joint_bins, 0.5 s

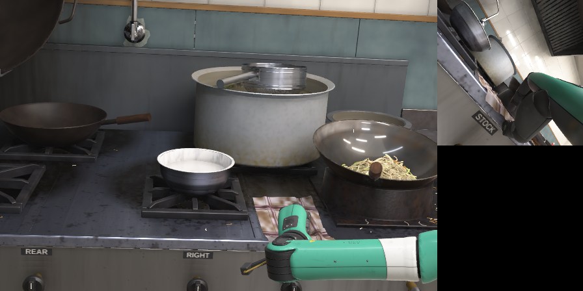R joints -23 -13 91 -86 -89 83, 455 -123 817, 10 -78 -62, 51 -49 71, 12, tips 22 35 152, 23 81 154, 9 54 92. Camera -270 1067 1442, 62 -73 -29, -75 -66 6

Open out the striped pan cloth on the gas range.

122 127 126 118 118 140 17 128 132 128 128 124 128 128 128 128
